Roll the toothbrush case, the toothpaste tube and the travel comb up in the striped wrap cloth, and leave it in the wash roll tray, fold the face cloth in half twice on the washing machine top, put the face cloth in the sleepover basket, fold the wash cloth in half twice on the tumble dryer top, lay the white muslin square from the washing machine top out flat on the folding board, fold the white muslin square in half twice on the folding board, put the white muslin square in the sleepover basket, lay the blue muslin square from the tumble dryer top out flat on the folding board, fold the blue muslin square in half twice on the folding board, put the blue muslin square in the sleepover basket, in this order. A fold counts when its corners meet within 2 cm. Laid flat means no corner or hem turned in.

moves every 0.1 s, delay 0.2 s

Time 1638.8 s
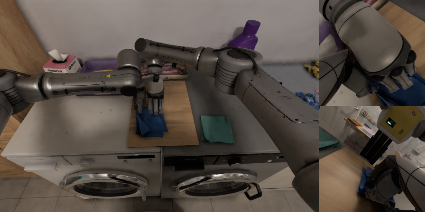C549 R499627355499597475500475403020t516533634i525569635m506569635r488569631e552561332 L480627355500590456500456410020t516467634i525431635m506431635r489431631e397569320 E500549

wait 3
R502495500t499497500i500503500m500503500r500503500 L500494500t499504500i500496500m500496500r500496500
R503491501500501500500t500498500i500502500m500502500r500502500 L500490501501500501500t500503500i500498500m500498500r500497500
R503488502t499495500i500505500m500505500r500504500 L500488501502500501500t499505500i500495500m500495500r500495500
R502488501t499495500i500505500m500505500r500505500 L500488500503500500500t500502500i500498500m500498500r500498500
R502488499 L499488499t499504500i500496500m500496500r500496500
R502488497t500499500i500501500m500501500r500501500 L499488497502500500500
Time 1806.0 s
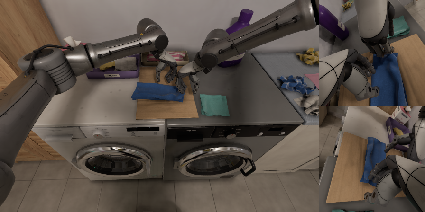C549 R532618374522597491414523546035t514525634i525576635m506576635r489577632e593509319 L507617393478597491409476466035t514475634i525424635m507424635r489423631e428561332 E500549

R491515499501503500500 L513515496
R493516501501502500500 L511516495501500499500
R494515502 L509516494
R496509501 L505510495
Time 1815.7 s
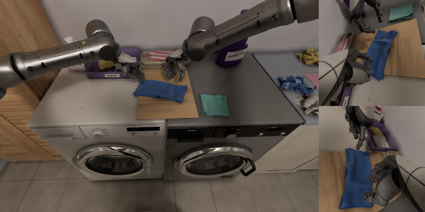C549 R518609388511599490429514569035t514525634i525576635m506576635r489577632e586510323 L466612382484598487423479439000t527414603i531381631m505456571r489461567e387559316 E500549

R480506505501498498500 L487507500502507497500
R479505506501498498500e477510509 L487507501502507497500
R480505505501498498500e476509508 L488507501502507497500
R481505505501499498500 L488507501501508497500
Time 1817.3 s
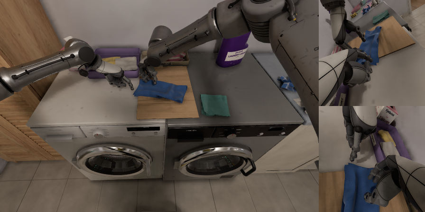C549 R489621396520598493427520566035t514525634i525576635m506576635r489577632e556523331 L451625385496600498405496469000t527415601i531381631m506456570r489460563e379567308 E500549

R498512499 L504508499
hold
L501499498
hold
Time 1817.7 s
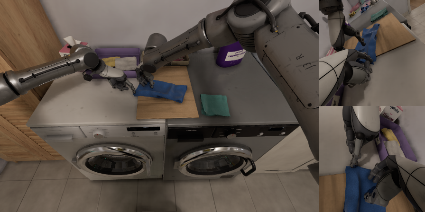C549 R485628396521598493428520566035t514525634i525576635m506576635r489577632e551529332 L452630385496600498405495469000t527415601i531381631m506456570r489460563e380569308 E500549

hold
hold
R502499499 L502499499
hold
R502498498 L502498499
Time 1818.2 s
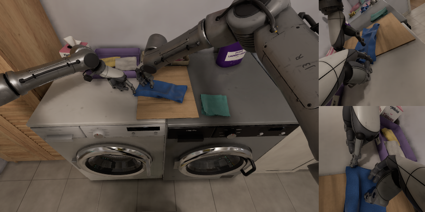C549 R485628396521598493428520566035t514525634i525576635m506576635r489577632e551528332 L452630385496600498405495469000t527415601i531381631m506456570r489460563e380569308 E500549

hold
hold
hold
hold
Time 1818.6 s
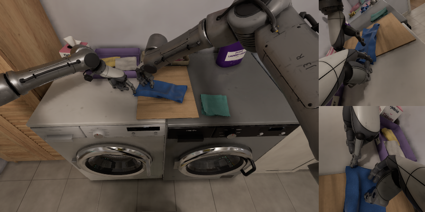C549 R486627396521598493428520566035t514525634i525576635m506576635r489577632e552528332 L453630385496600498405495469000t527415601i531381631m506456570r489460563e380569309 E500549

R501501498 L501501499
R501502498
R501502499 L501502499
R501501499 L501502499
R501501498 L501502498
R501502498 L501501498
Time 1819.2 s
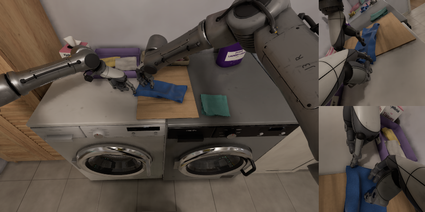C549 R486628396521598493428520566035t514525634i525576635m506576635r489577632e552529332 L453631385496600498405495469000t527415601i531381631m506456570r489460563e381569309 E500549

hold
R502501498i500501501
hold
L501501499
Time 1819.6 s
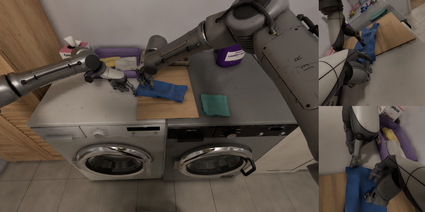C549 R486629397520598493428519566035t514525634i525575635m506576635r489577632e552529332 L453632385496600498405496469000t527415601i531381631m506456570r489460563e381570309 E500549

hold
R502501499i500502500 L501500499
Li500501501
hold
Ri500503501
Li500502501
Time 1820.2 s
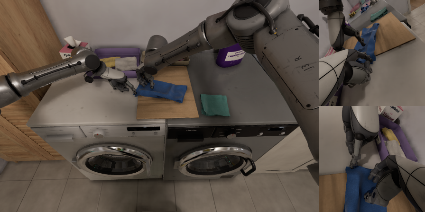C549 R486629397520598493427519566035t514525634i525575635m506576635r489577632e552529333 L453632385497600498405496469000t527415601i531380631m506456570r489460563e381570309 E500549

hold
Li500502500
hold
R502500501
R502500503i500504500
R502501504
R502500503
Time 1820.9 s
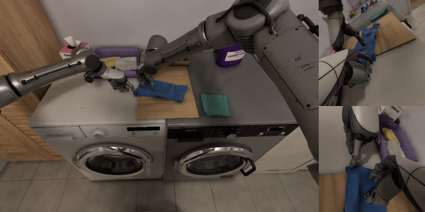C549 R486628397520598493427520566035t514525634i525576636m506576635r489577632e552530333 L453632385496600498405496469000t527415601i531381631m506456570r489460563e381570309 E500549

R502500503i500503501
R502500504
R502501504
R502501503 Li500502501
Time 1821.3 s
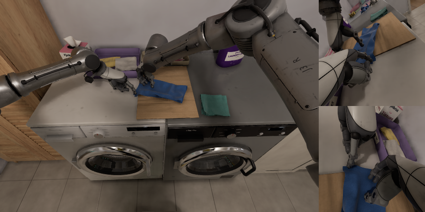C549 R486628399520598493427520566036t514525634i525577635m506576635r489577632e552531333 L453632385496600498405496469000t527415601i531381631m506456570r489460563e381570309 E500549

R503500504 L501501499
R503500503
L501500499
hold
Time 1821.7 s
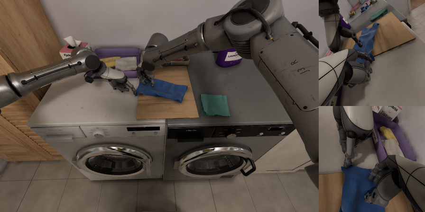C549 R486628401520598493427520566035t514525634i525576635m506576635r489577632e551533333 L453632385496600498405496469000t527415601i531381631m506456570r489460563e381570309 E500549

hold
L500497499
L499494499i501502501
L498492500i501500500
L498491499i500499499
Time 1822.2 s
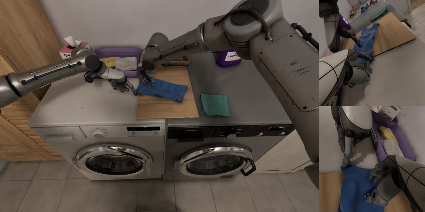C549 R486628401520598493427520566035t514525634i525576636m506576635r489577632e551533333 L453632385496600498405496469000t527415601i531382631m506456570r489460563e381570309 E500549

L496491499
L494491499i500499500
L492492500i500499500
Ri500502500 L492492500
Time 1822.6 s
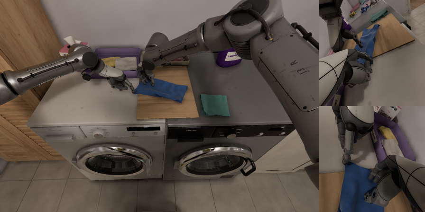C549 R486628401520598493427520566036t514525634i525577636m506576635r489577632e551533333 L451629385496600498405495469000t527415601i531382631m506456570r489460563e379568308 E500549

L495495499
hold
hold
hold
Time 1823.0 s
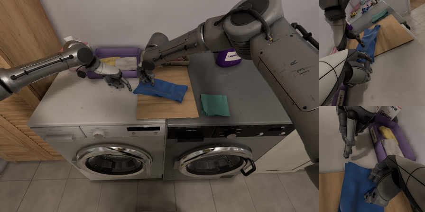C549 R487628401520598493427520566036t514525634i525577635m506576635r489577632e551533333 L448626385496600498405496469000t527415601i531381631m506456570r489460563e378567307 E500549

Ri500501501
R501498499 L501496499
R501494499 L501492499
R501490499 L501489499
R501488498i500499499 L501489499
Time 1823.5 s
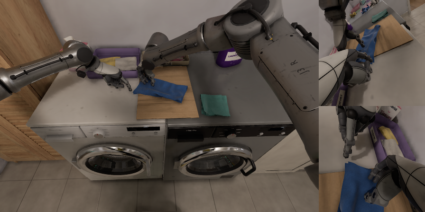C549 R487628401520598493427520566036t514525634i525577636m506576635r489577632e551533333 L448625385496600498405495469000t527415601i531381631m506456570r489460563e378567307 E500549

R501488498 L501488499
R500488498 L500488499
R501490498 L500491499
L501495499
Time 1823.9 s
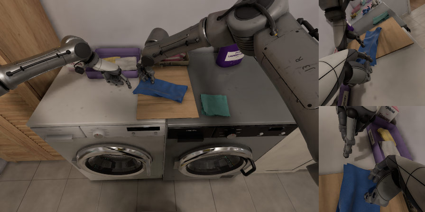C549 R486624401521598493428520566035t514525634i525576635m506576635r489577632e552531333 L448621385496600498405495469000t527415601i531381631m506456570r489460563e377565307 E500549

hold
hold
hold
R513493493500501503500i500501500 L501496499
R526487489500502505500t500499500m500501500r500501500e529482497 L501493499
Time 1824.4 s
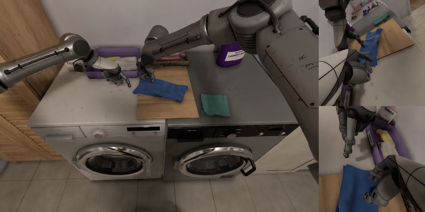C549 R486622401520598493428520566035t514525634i525576635m506576635r489577632e553529332 L448620385496600498405495469000t527415601i531381631m506456570r489460563e377564307 E500549

R533484487501502506500 L502492498
R533485486500502505500t500498500i500501500m500502500r500502500 L502492498
R532486486500502505500r500501500 L503494499
R531486487500502505500i500501500 L504496499
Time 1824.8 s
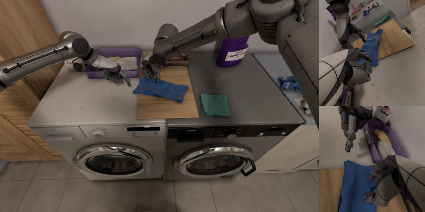C549 R495618398515599493428515568037t514524634i525577635m506577635r489578632e563522331 L448618385496600498405495469000t527415601i531381631m506456570r489460563e377563307 E500549

R532489486500502505500 L506498499
R533493486501503504500e531491490 L507497498
R534496487501503503500e529493490 L507497498
R534497488501503502500 L507497499
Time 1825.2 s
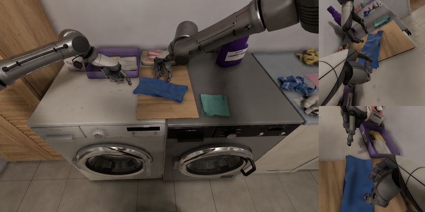C549 R507613393508600494429510570039t514523634i525578635m506579635r489579632e579515327 L449616385496600498405495469000t527415601i531381631m506456570r489460563e377562308 E500549

R534499487501503502500 L507498499
R534500487502503502500 L507498499
R534499488502503502500 L506497499
R534498488502502502500 L506496499
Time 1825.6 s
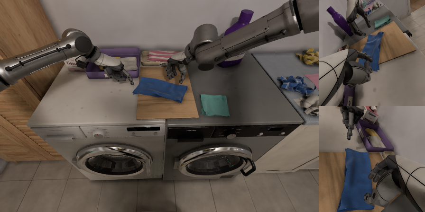C549 R521612389504600496432506573039t514523634i525578635m506579635r489579632e593514322 L452616385496600498405495469000t527415601i531381631m506456570r489460563e378562309 E500549

R533499487501502502500 L507497499
R531499488501503502500 L507497499
R520500492 L504498499
hold
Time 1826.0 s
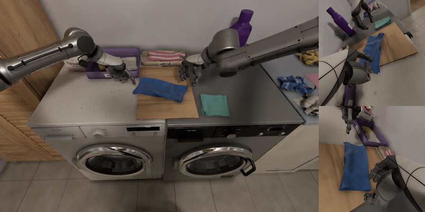C549 R535611384501600499435501576039t514523634i525578635m506579635r489579632e609517314 L454615385496600498405495469000t527415601i531381631m506456570r489460563e379562310 E500549

hold
R498499499
hold
hold
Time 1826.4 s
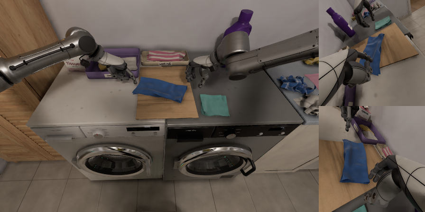C549 R540612383500600500436500577039t514523634i525578635m506579635r489579632e614518311 L455615385496600498405495469000t527415601i531381631m506456570r489460563e380562310 E500549

hold
R499499499 L500499498
hold
hold
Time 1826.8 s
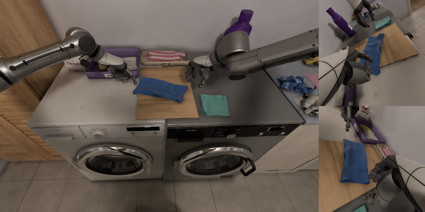C549 R540611383500600500436500577039t514523634i525578635m506579635r489579632e614518311 L455615385496600498405495469000t527415601i531381631m506456570r489460563e380562310 E500549

R500499498
hold
Lt499502503
Lt496514515i498502501m500502510r500502505
Lt491539531i496504503m499490542r500504526
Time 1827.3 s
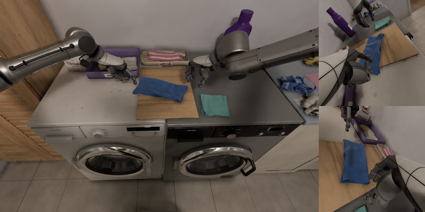C549 R540611383500600500436500577039t514523634i525578635m506579635r489579632e614518311 L455615385496600498405495469000t527415601i531381631m506456570r489460563e379562310 E500549

Lt484578530i494507504m500455561r499472561
Lt487570518i496505503m499432552r499433560
Lt492551502m500449523r500433536
Lt496526496m502478503
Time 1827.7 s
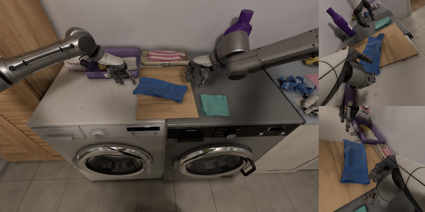C549 R540611383500600500436500577039t514523634i525578635m506579635r489579632e614518311 L455615385496600498405495469021t518453632i527385634m505448612r489462596e380562310 E500549

Lt498514497m501488500r500484498
Lm501491500r500490499
hold
R501499498 L504499500500501500500t500498500i500502500m500503499r500502500
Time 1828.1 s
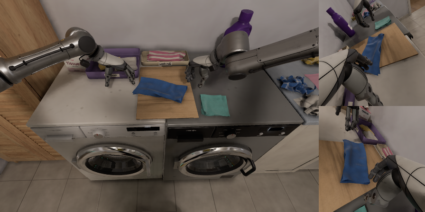C549 R540611383500600500436500577039t514523634i525578635m506579635r489579632e614518311 L455615385496600498405495469100t509508634i525389635m506394636r489394632e380562310 E500549

R503499497 L511498503500504500500t500497501i499500500m500501500
R504499497 L517498504501506499500t500491502i500503501m500502500r500506500
R505499497 L520498504501507499500t501496500i500498499m500502500r500501500
R504498496501500500500 L520498504500506499500t501495500i500502500m500506500r500503500
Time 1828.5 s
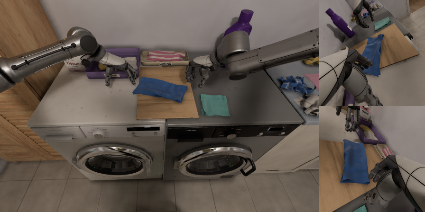C549 R540611382500600500436500577039t514523634i525578635m506579635r489579632e614518311 L457614386496600498404495472100t509508634i525393636m506390635r489391631e382562312 E500549

R504498496 L520497504500506499500t501495499i500505499m500509500r500505500e519500513
R505499496 L518498504501506499500t501492500i500504499m500510500r500508500e519498514
R505499496 L518498504501507499500t502490500i500503498m500511500r500509500e519500512
R504498496 L519498504501507499500t502490500i500504499m500510500r500510500
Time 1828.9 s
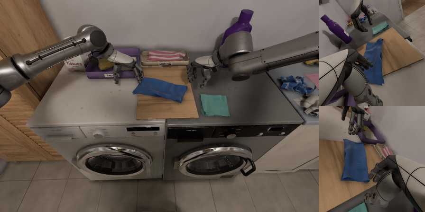C549 R542611381500600501436500577039t514523634i525578635m506579635r489579632e616518309 L465614388497600499402497481088t510500634i524396637m506396635r489395631e388563316 E500549

R504498497 L519498504501506499500t501491500i500507500m500506500r500511500
R503498496 L519497504500506499500t501491500i500510500m500505500r500511500
R503498496e498496500 L519497504500507499500t500497500i500511500m500505500r500505500
R503499495500499500500 L519500504501507499500t500498500i500510500m500505500r500505500
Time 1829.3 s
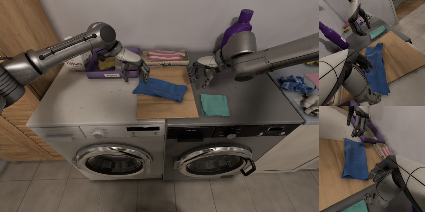C549 R544610380500600501436500577039t514523634i525578635m506579635r489579632e618517308 L473613390499600500400499491066t512488634i524403636m506408635r489408631e395563321 E500549

R503499495 L520503503501509500500t500498500i500504500m500505500r500504500
R503499495 L522506502501510500500t501497500i500504500m500505500
R503498496 L523507501500510500500t501497500i500504500m500504500
R503499495 L522508501500510500500i500502500m500501500r500501500
